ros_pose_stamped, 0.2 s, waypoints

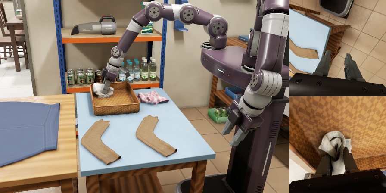R 614 -310 833, 37 -1 -93, 0 100 -1, 30. L 289 412 941, 12 -32 -94, -16 93 -34, 37. Base. Camera 756 1064 1398, -24 -89 -40, -97 25 3
right_pose: {position: {x: 0.6139, y: -0.3104, z: 0.8332}, orientation: {x: -0.001, y: 0.982, z: -0.003, w: 0.190}}
right_gripper: {position: 0.0296}
left_pose: {position: {x: 0.2891, y: 0.4117, z: 0.9409}, orientation: {x: -0.087, y: 0.981, z: -0.168, w: 0.045}}
left_gripper: {position: 0.0368}
base: {forward: 0.0000, left: 0.0000, turn_left: 0.000}

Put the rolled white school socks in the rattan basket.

right_pose: {position: {x: 0.6135, y: -0.3114, z: 0.8313}, orientation: {x: -0.001, y: 0.982, z: -0.008, w: 0.191}}
right_gripper: {position: 0.0455}
left_pose: {position: {x: 0.2891, y: 0.4118, z: 0.9407}, orientation: {x: -0.087, y: 0.981, z: -0.168, w: 0.045}}
base: {forward: 0.0000, left: 0.0001, turn_left: 0.000}
